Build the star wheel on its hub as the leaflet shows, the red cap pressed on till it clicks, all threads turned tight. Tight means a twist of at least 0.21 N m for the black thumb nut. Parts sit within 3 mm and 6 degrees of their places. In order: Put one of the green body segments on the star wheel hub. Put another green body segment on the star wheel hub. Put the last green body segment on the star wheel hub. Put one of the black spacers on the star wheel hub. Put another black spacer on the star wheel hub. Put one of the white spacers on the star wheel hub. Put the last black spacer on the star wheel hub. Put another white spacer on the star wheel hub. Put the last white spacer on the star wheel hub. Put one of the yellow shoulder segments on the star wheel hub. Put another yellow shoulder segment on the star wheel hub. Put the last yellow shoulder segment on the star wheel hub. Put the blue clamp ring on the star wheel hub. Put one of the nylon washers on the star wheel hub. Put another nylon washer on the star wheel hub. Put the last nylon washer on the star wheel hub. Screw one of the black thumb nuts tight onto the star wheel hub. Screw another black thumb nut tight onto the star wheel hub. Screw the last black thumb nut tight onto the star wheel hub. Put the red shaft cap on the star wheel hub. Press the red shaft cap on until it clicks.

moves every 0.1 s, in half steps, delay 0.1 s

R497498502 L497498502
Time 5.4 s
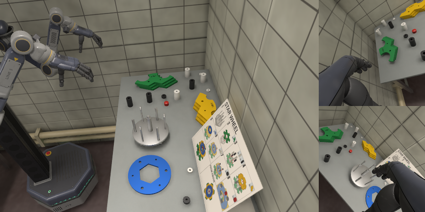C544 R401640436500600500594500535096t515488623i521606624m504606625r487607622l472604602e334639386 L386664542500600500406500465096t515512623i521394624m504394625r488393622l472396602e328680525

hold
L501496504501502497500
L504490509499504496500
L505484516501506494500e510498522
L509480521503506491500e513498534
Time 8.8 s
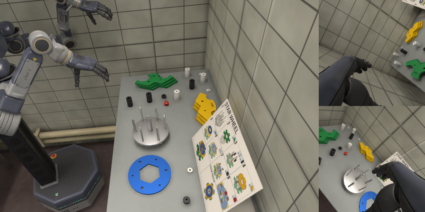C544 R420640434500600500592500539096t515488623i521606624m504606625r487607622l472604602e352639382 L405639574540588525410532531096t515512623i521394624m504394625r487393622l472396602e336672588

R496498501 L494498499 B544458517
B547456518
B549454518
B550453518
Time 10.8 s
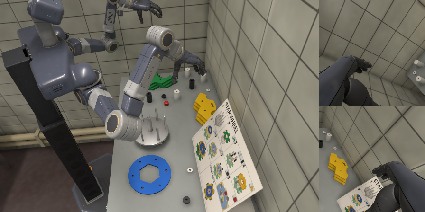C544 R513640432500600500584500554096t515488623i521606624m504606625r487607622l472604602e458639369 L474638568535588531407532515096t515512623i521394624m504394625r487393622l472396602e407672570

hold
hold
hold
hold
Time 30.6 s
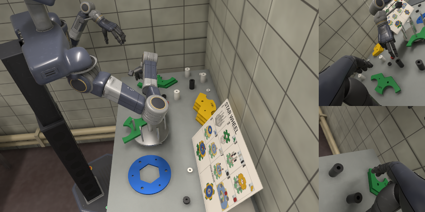C544 R460703509509600505443501582096t515488623i524605624m507606626r490540566l479538560e480661411 L417666560518598490415521548096t515512623i521394624m504394625r487393622l472396602e339680572

R526534598502524499500
R528534597502524499500e504502583
R527534595502522499500
R527532595503522498500
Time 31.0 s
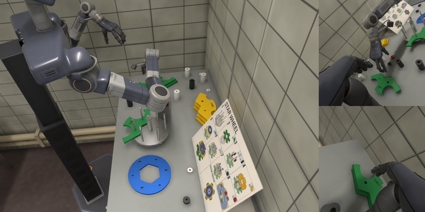C544 R465710531509600503459501591096t515488623i524605624m507606626r490540566l479538560e482663430 L417666560518598490415521548096t515512623i521394624m504394625r487393622l472396602e339680572

R527532595503524498500
R525534589502524499500
R522538577502522499500e478498576
R516540554502518499500
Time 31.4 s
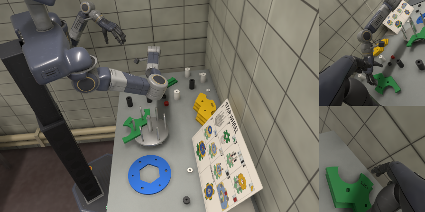C544 R471717552509600502475500597096t515488623i524605624m507606626r490540566l479538560e479663449 L417666560518598490415521548096t515512623i521394624m504394625r487393622l472396602e339680572

R511540524501512497500
R505532504501508497500
R502516496
R499504496502500499500
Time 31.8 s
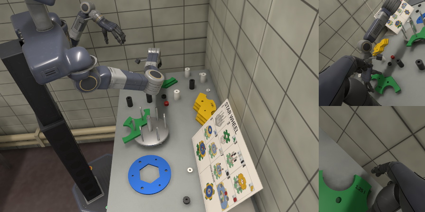C544 R473725560510600501484501599096t515488623i524605624m507606626r490540566l479538560e476665456 L417666560518598490415521548096t515512623i521394624m504394625r487393622l472396602e339680572

hold
hold
R501498497
hold
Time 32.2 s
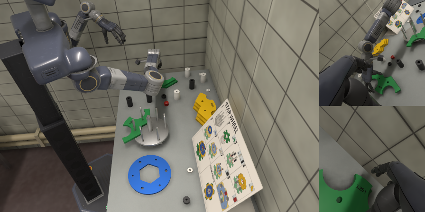C544 R473726560510599501484500599096t515488623i524605624m507606626r490540566l479538560e475665456 L417666560518598490415521548096t515512623i521394624m504394625r487393622l472396602e339680572

hold
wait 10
R498502497
R498520497
R498538494
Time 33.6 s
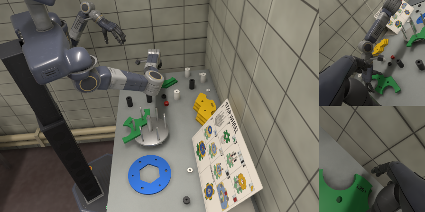C544 R473727560510599501484500599096t515488623i524605624m507606626r490540566l479538560e475665456 L417666560518598490415521548096t515512623i521394624m504394625r487393622l472396602e339680572

R498540494
R498536497
R499528498
R498520497
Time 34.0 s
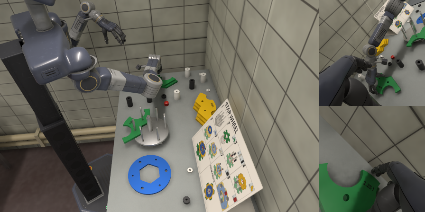C544 R473736559510599501484500599096t515488623i524605624m507606626r490540566l479538560e473669457 L417666560518598490415521548096t515512623i521394624m504394625r487393622l472396602e339680572

R499508496
hold
hold
hold
R499500498
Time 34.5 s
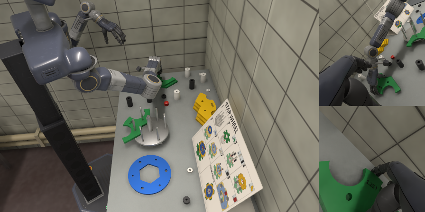C544 R473737559510599501484500599096t515488623i524605624m507606626r490540566l479538560e472670457 L417666560518598490415521548096t515512623i521394624m504394625r487393622l472396602e339680572

hold
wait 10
Rt500510502i500493501m500495500
hold
Rt500505501
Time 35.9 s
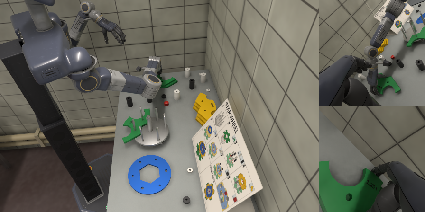C544 R473738559510599501484500599096t515490623i524603625m507605626r490540566l479538560e472670457 L417666560518598490415521548096t515512623i521394624m504394625r487393622l472396602e339680572

Rt500504501i499497501m500499500
Rt500522503i499489503m500491501r500500498l500501498
Rt501539502i499481503m500483500r500500497l501500497
R499496496t502549499i498475503m499478500l501500497
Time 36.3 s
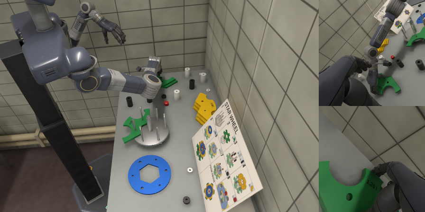C544 R473738559510599501485500599094t515493624i524602625m507601626r490540565l479539559e472670457 L417666560518598490415521548096t515512623i521394624m504394625r487393622l472396602e339680572

R499494496t502547498m499479499r500500497l501500497
R499486498i498475502r500500497e506490501
R499474498m500479499r500500497l500500497e511484498
R501456494502504499500r500500497
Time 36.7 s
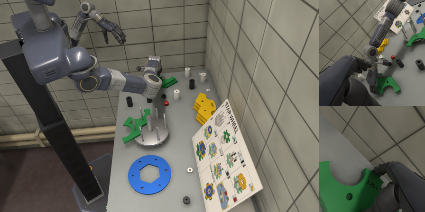C544 R473736559510599501484500599092t515494624i524601625m506601626r490540561l479539556e473670457 L417666560518598490415521548096t515512623i521394624m504394625r487393622l472396602e339680572

R501432483500516500500
R503418465500526500500r500501497l500501498
R509418441500528500500
R510430421500528500500e527482432
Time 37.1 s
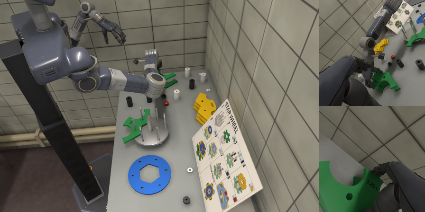C544 R474721554511599501498500600092t515494624i524601625m506601626r491541558l479540553e477665452 L417666560518598490415521548096t515512623i521394624m504394625r487393622l472396602e339680572

R513442407500530500500r499501499l500501499e520490422
R513454400498530501500e513498417
R513464396498530501500e504502416
R515470395498528501500r500501499l500501499e498504413
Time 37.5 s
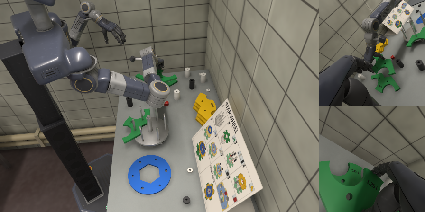C544 R477710534511599499520499598092t515494624i524601625m506601626r490542557l478541552e482663434 L417666560518598490415521548096t515512623i521394624m504394625r487393622l472396602e339680572

R515474392498528501500e491506413
R515476392498530501500e484504414
R513476393498530501500e478502416
R513474393498528501500e473500415
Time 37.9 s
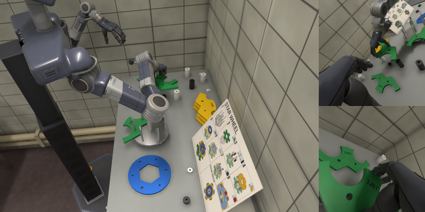C544 R480704511510599497542499591092t515494624i524601625m506601626r490542556l478542551e480665414 L417666560518598490415521548096t515512623i521394624m504394625r487393622l472396602e339680572

R515474392498528501500e467496414
R516476394498530501500e462494417
R515476395498530501500
R513476393498528501500
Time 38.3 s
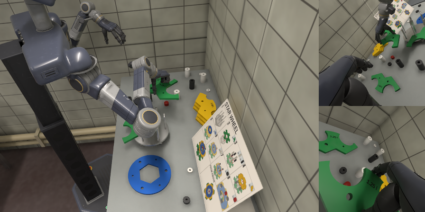C544 R484698488509599495561499579092t515494624i524601625m506601626r490542556l478542551e472664395 L417666560518598490415521548096t515512623i521394624m504394625r487393622l472396602e339680572

R515474392498528501500
R516476396497528499500e439486430
R513484407498530501500e443486442
R510496424498528501500
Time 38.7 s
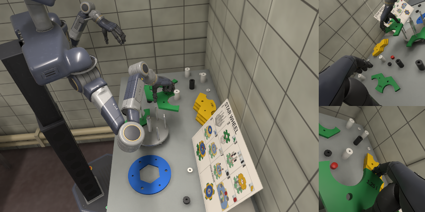C544 R487693465508599493576499565092t515494624i524601625m506601626r490542556l478542551e458663377 L417666560518598490415521548096t515512623i521394624m504394625r487393622l472396602e339680572

R506516455498518501500
R501528483498508501500
R499518496
hold
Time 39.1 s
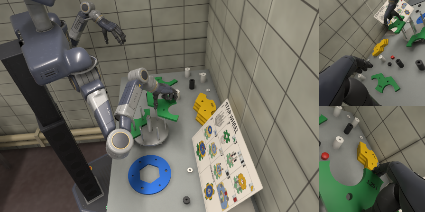C544 R489697457506599492584500555092t515494624i524601625m506601626r490542556l478542551e449664371 L417666560518598490415521548096t515512623i521394624m504394625r487393622l472396602e339680572

hold
hold
R497498499t501546498r500501500l502498504
hold
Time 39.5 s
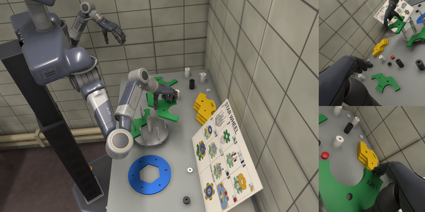C544 R489697457506599491583500555092t515494624i524601625m506601626r490542556l478542551e449665371 L417666560518598490415521548096t515512623i521394624m504394625r487393622l472396602e339680572

Rl502498504
Rl502498504
hold
Rl502498503
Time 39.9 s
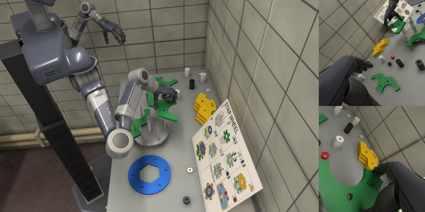C544 R489697457506599491583500555092t515494624i524601625m506601626r490543556l480538556e449665371 L417666560518598490415521548096t515512623i521394624m504394625r487393622l472396602e339680572

hold
hold
hold
R498506497498502501500
R498514497499504503500
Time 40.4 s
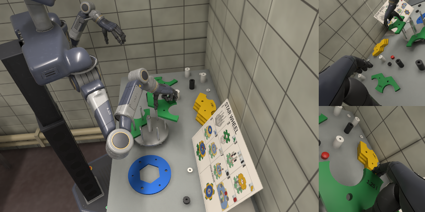C544 R489697457506599491583500555092t515494624i524601625m506601626r490543556l481537558e449665371 L417666560518598490415521548096t515512623i521394624m504394625r487393622l472396602e339680572

R496516498
R497514499
R499512498
R497512499
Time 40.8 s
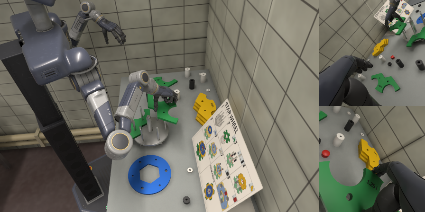C544 R489701457504599491584501554092t515494624i524601625m506601626r490543556l481537558e448666372 L417666560518598490415521548096t515512623i521394624m504394625r487393622l472396602e339680572

R497506499
hold
hold
R497504499
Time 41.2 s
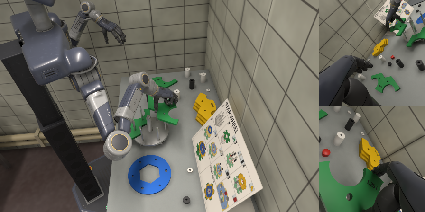C544 R489702457504599491584501554092t515494624i524601625m506601626r490543556l481537558e447667372 L417666560518598490415521548096t515512623i521394624m504394625r487393622l472396602e339680572

R497512499
R499516498
R499518498
R497530499
